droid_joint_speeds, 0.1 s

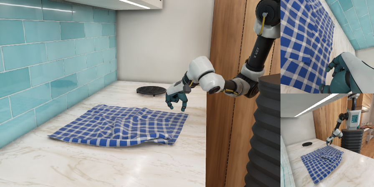R joints -20 22 128 -23 -108 53, 230 -414 48, -31 -19 -93, 50 -87 1, 20, tips 15 22 124, 15 72 126, 6 44 72, -10 41 64, -21 39 58. Torso joints 459. Camera 825 321 376, -47 -84 -27, -87 49 0

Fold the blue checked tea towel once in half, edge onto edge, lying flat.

[0.41, 0.23, -0.05, 0.39, -0.07, -0.01, 0.75, 0.000, 0.000, 0.000, 0.000, 0.000, 0.000, 0.002, -0.002, 0.017, 0.000, 0.000, 0.000, 0.000, 0.000, 0.000, 0.000]
